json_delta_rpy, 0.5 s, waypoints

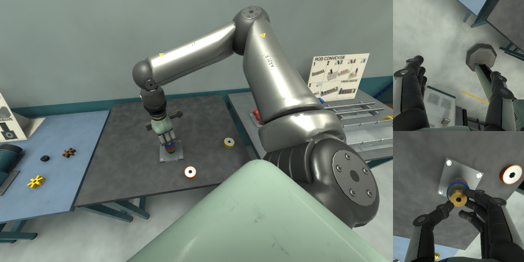R 490 -140 117, 0 0 -100, -100 3 0, 19, tips 0 -18 144, 23 19 146, 0 19 146, -23 6 142. L 345 444 353, 0 0 -100, 0 -100 0, 126, tips 0 76 145, 23 -74 147, 0 -74 147, -23 -74 147. Base. Head -36 50. Camera 118 -43 603, 52 -38 -77, -59 -81 0

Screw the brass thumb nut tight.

{"right": {"position": {"x": 4.6, "y": -9.9, "z": -0.7}, "rotation": {"roll": -0.1, "pitch": 0.2, "yaw": -63.5}, "grip": 0.03, "thumb": {"thumb_x": 0.0, "thumb_y": 20.1, "thumb_z": -9.0}, "index": {"index_x": 0.0, "index_y": -13.0, "index_z": -4.0}, "middle": {"middle_x": 0.0, "middle_y": -14.8, "middle_z": -5.1}, "ring": {"ring_x": 0.0, "ring_y": 1.0, "ring_z": 1.0}}, "left": {"position": {"x": -0.7, "y": -0.5, "z": 0.5}, "rotation": {"roll": 0.1, "pitch": -0.1, "yaw": 0.0}}, "base": {"forward": -0.1, "left": 0.0, "turn_left": 0.0}}
